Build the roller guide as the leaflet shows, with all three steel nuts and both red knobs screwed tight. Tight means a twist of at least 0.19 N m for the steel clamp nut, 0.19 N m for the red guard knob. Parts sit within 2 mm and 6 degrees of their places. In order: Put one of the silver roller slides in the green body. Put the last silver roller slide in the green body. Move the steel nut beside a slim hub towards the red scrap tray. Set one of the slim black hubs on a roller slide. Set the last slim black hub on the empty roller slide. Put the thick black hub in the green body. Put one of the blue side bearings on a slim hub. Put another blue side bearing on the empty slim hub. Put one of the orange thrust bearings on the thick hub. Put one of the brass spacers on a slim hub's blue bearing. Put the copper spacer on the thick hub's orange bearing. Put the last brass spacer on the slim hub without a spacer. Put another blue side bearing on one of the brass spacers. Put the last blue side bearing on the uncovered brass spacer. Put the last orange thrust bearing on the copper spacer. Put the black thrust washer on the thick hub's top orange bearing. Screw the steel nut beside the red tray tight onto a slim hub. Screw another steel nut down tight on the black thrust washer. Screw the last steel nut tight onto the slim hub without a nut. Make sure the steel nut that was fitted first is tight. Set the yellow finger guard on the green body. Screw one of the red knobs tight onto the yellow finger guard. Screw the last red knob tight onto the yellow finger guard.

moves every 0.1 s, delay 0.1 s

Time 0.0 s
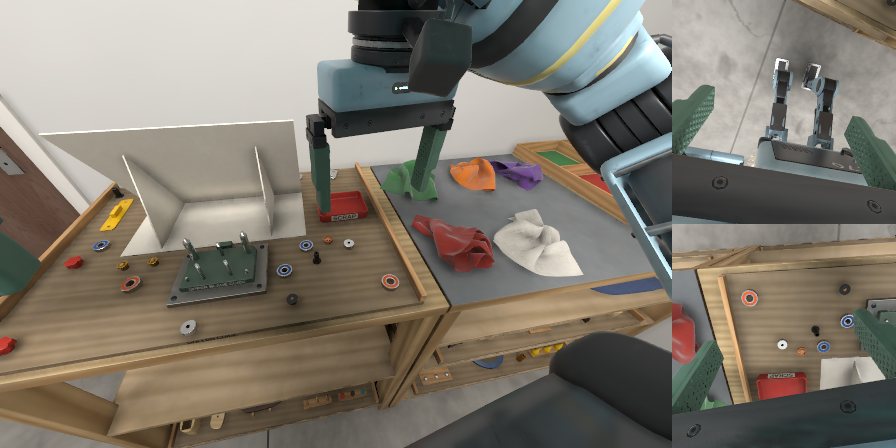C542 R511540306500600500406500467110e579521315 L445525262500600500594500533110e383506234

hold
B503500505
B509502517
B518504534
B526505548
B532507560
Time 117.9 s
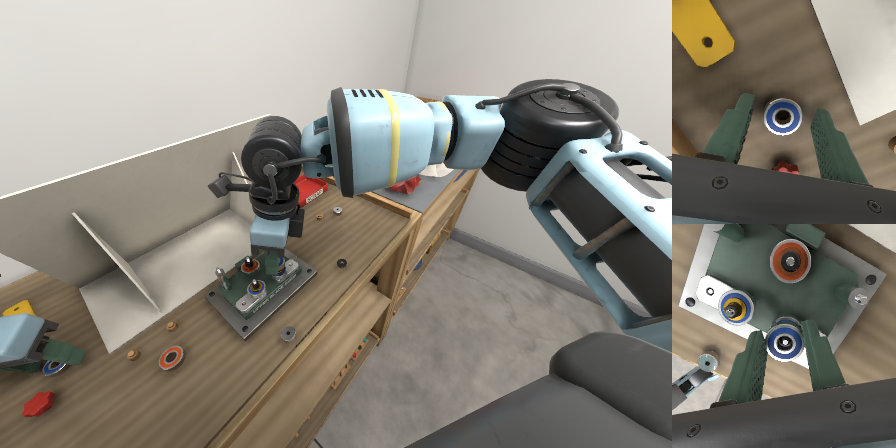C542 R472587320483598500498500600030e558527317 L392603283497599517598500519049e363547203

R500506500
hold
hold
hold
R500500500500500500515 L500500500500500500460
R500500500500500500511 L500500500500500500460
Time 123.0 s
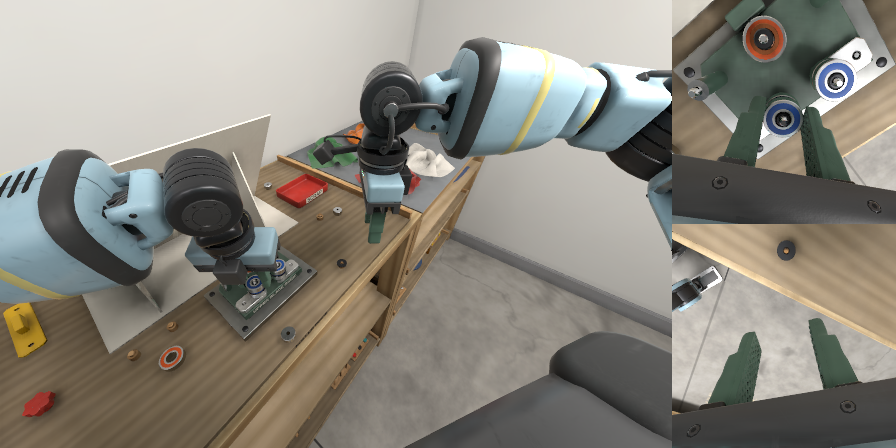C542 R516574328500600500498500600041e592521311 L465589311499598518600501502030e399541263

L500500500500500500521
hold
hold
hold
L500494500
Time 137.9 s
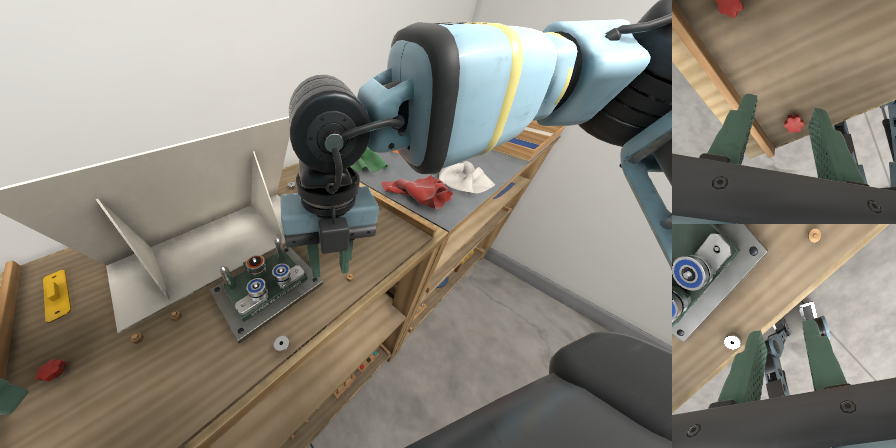C542 R498574306500600500598500519032e574510314 L412574264500600500600500501045e365539207

B506464543
B507463546
L500500500 B507463546
B507462547
B507462547
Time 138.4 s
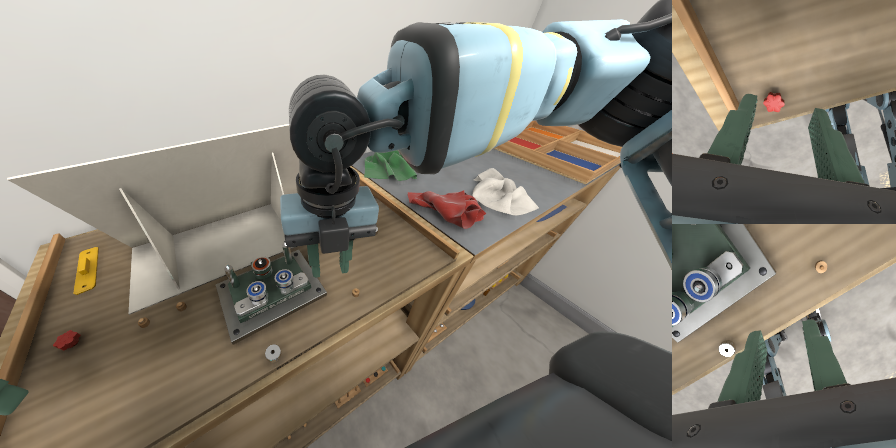C542 R498574306500600500598500519032e574510314 L412574264500600500600500501045e365539206

B507461548
B507462547
B507463546
B506464543
B506465542
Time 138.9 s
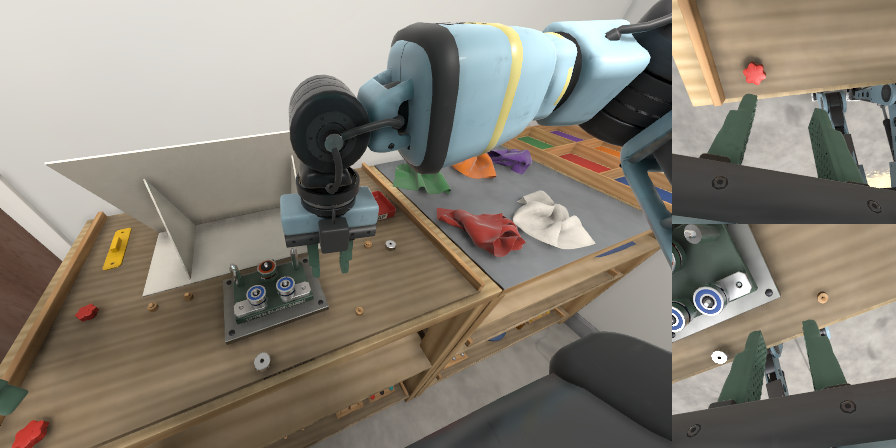C542 R498574306500600500598500519032e574510313 L412574264500600500600500501045e365539207

B506467541
B505469538
B505471535
B505474532
B504476530
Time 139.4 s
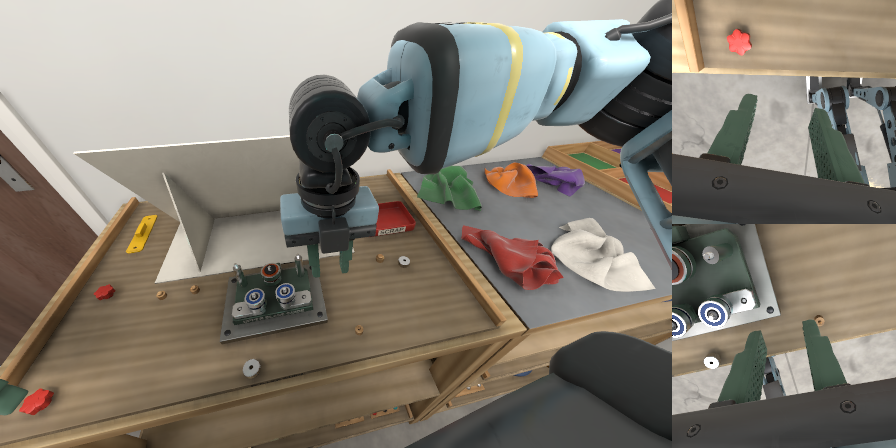C542 R498574306500600500598500519032e574510313 L412574264500600500600500501045e364539207

B503479526
B503482523
B502485519
B502488514
B501491510
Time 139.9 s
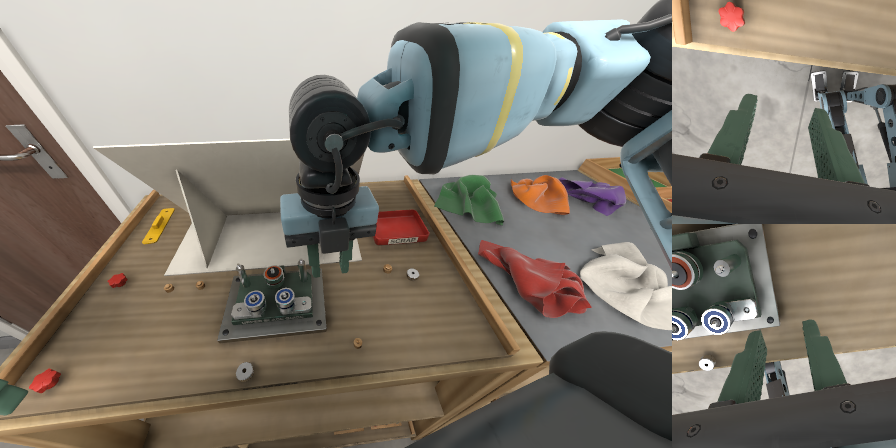C542 R498574306500600500598500519032e574510312 L412574264500600500600500501045e364539208

B501495506
hold
hold
hold
hold
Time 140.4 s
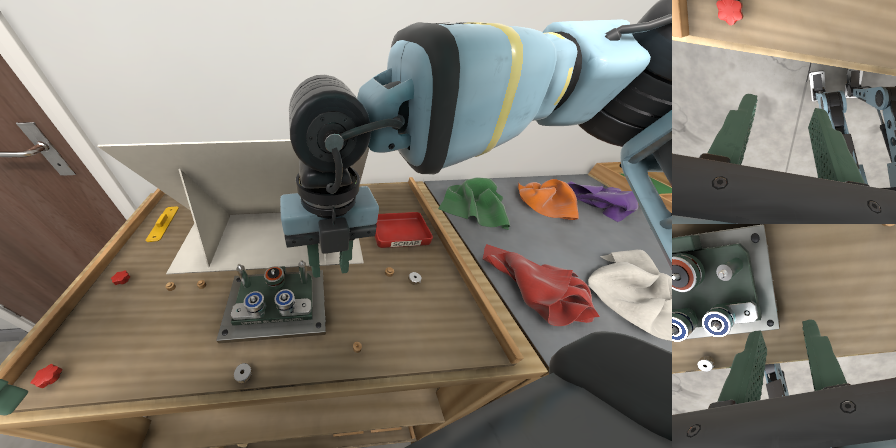C542 R498574306500600500598500519032e575510311 L412574264500600500600500501045e364539208

R502499501501499500509
R507494507503494501500
R513488515506488502500
R521483524508482503500
R527480532508476503500
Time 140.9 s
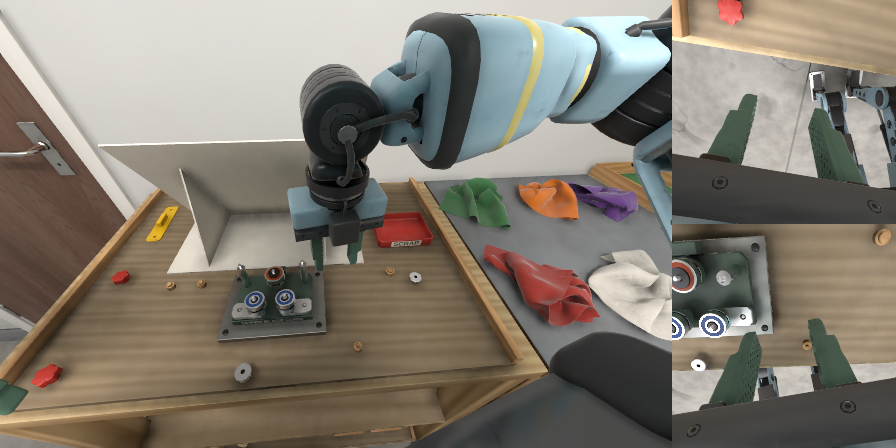C542 R502570311497600506595501531041e583510310 L412574264500600500600500501045e363539208

R532481540506471502500
R534485545503469501500e537514492
R533494548501468501500e529516494
R531502549501466500500e521518497
R524512549500465499500e508519503
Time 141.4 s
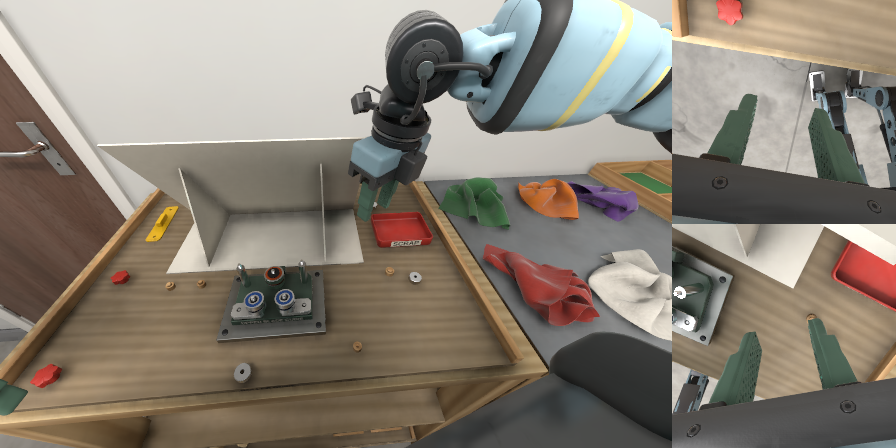C542 R519563334488599509564501577041e600518307 L412574264500600500600500501045e363539208

R516520549500464498500e494518509
R508525550500465497500e482515513
R504527552499465495500
R501526552500467494500
R500525551501468494500
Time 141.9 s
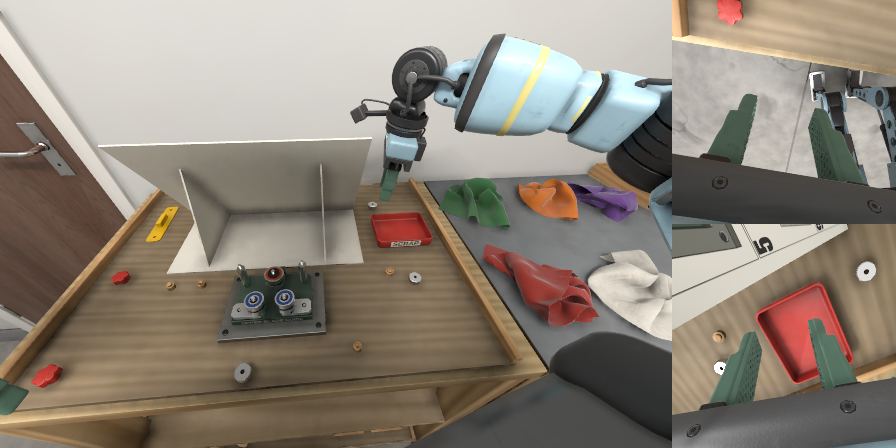C542 R526575362491600499503501600041e588527314 L412574264500600500600500501045e363539208

R500524547502470494500
R500523542503474495500
R499522528502482497500
R498521516502490498500
R498514507
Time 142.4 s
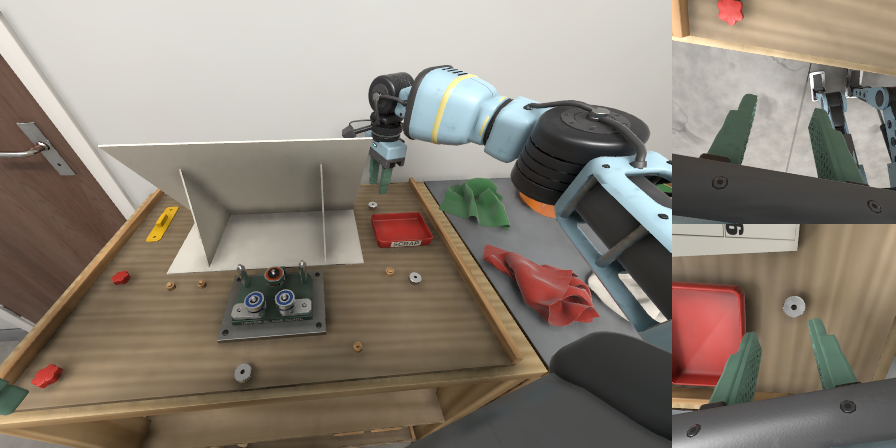C542 R527588382499600499460501592041e569535319 L412574264500600500600500501045e363539208

hold
hold
hold
hold
hold
R499500501
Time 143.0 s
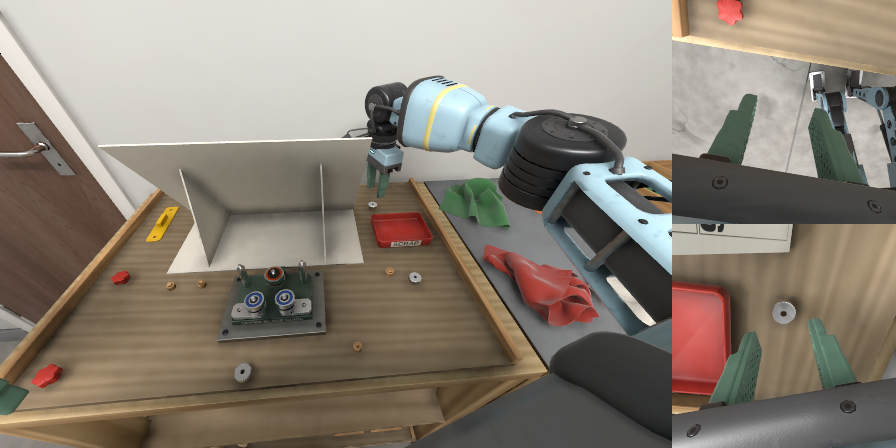C542 R526590383500600500458500591041e569535319 L412574264500600500600500501045e363539208

hold
hold
hold
R499510499
R498520499
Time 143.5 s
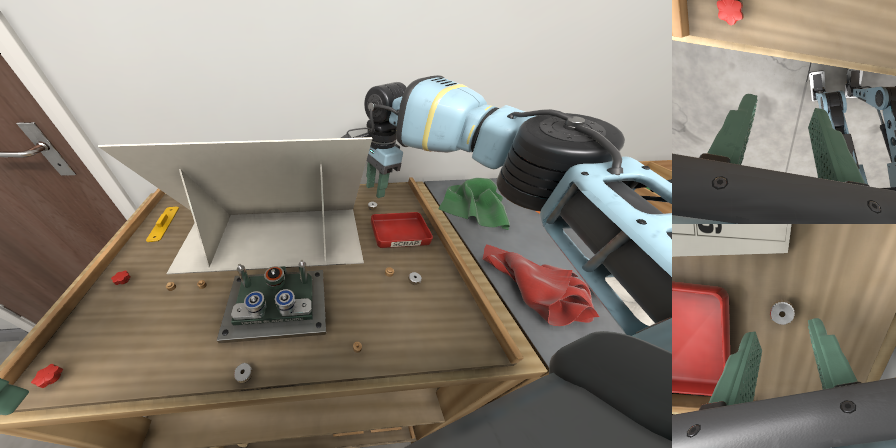C542 R526591384500600500458500591041e568536319 L412574264500600500600500501045e363539208

R498525499
R498523500
R499518500
R499512499
R500506499500499500500
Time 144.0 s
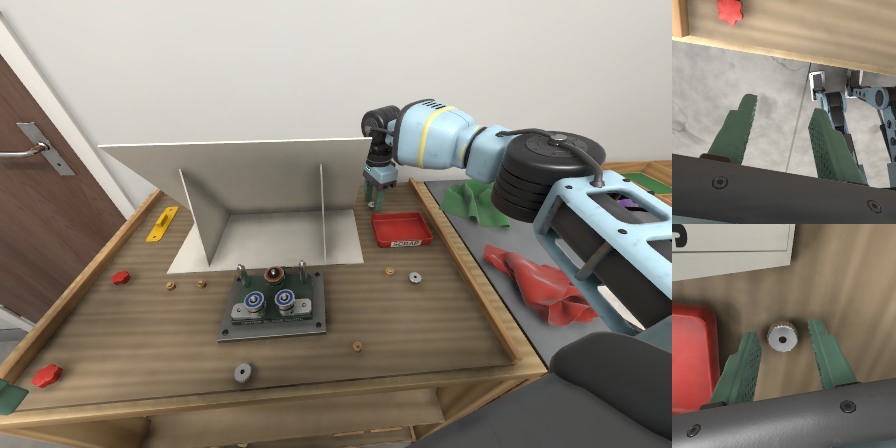C542 R525602383500600500458500591041e568541319 L412574264500600500600500501045e363539208

R500502500
hold
hold
R500500500500500500460
hold
hold
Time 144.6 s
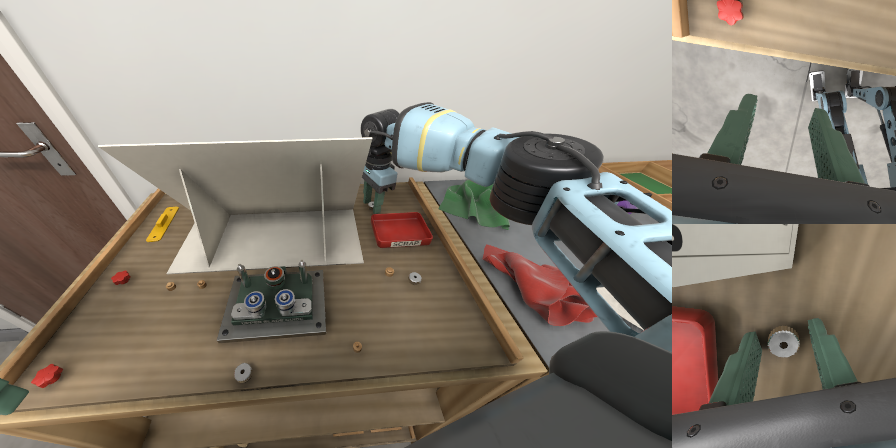C542 R525603383500600500458500591030e568542319 L412574264500600500600500501045e363539208

hold
R500498500
R500488500
R502478498499499500500
R513474489497492504500
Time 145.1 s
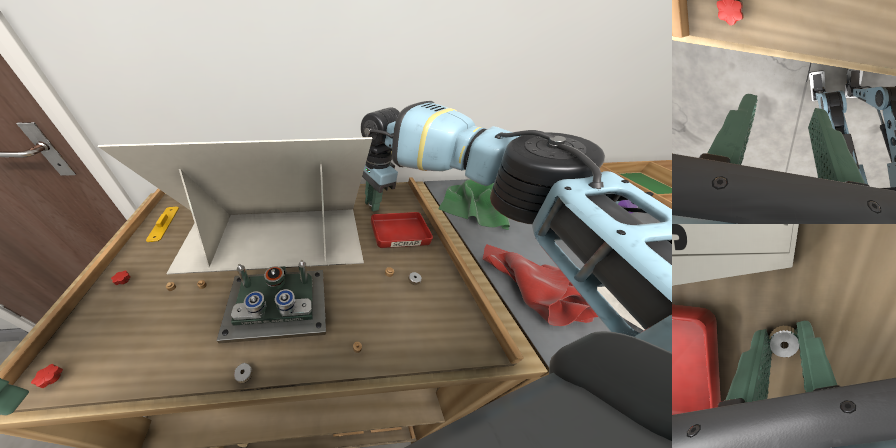C542 R525599383500600500457500590023e569539319 L412574264500600500600500501045e363539208

R525475477495483508500
R532479463494474509500e560489487
R530485451494468507500
R518490445497468502500
R505492443501469498500
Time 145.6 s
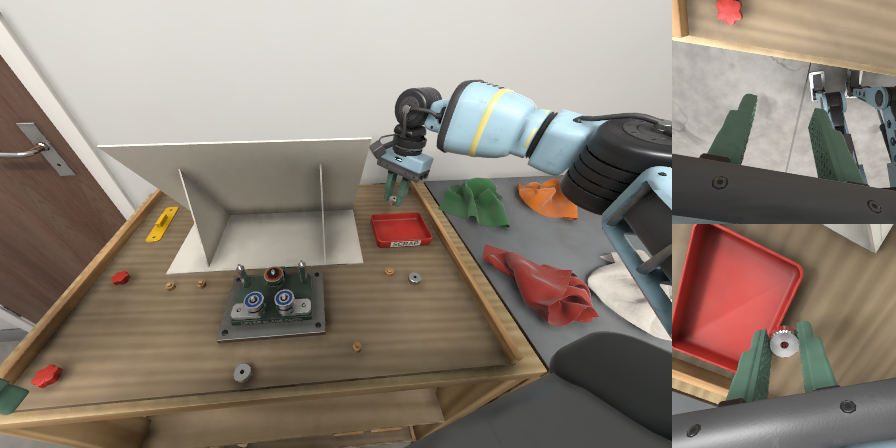C542 R538588365491599490424500565023e597535312 L412574264500600500600500501045e363539208

R493493441504469497500
R485494441506470497500
R474494445507471498500e500491498
R463492452505471499500e484488506
R453491460503471499500e471488512
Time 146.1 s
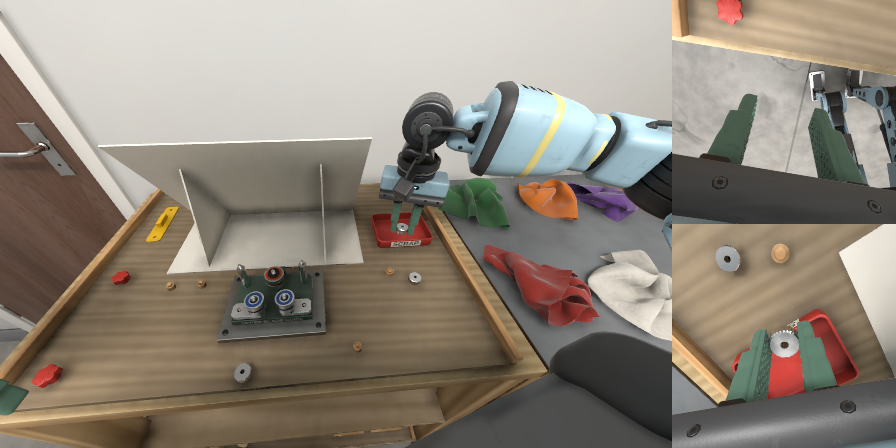C542 R530584335499600498401500515023e601531309 L412573264500600500600500501045e363539208

R448490466501472500500
R445489470500473500500
R444487473500473500500
R444487473500473500500e446490509
R445488473499474501500e447491505
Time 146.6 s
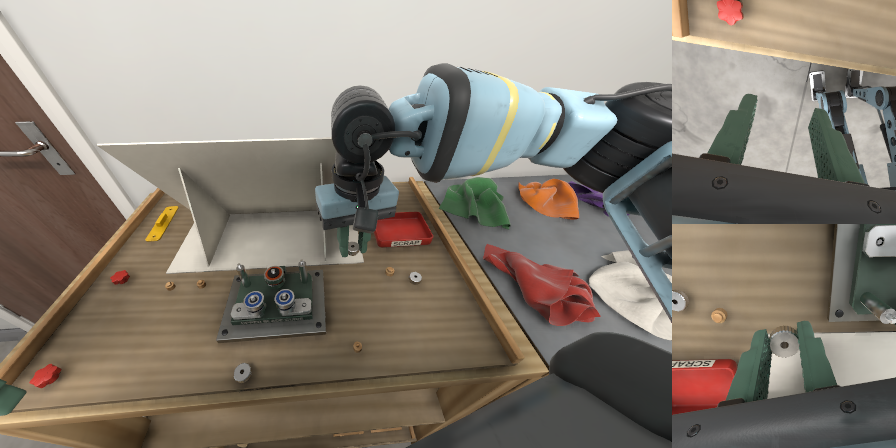C542 R502578317501600500407501463023e575525316 L412573264500600500600500501045e363539208

R444489474499474501500e445492501
R443492474500474500500
R447494476500476500500
R454497479500479501500
R470506486500486501500
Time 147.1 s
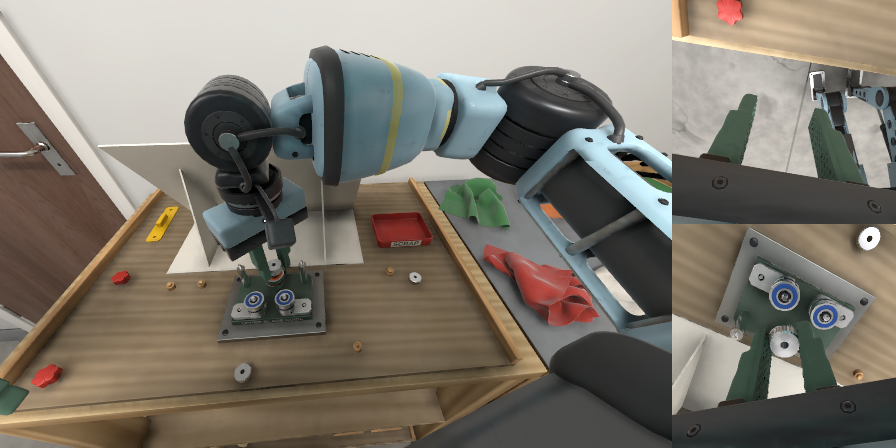C542 R472574304501600500434500425023e546524315 L412574264500600500600500501045e364539208

R486514493500493501500
R497512499
R500505500
hold
R500500500
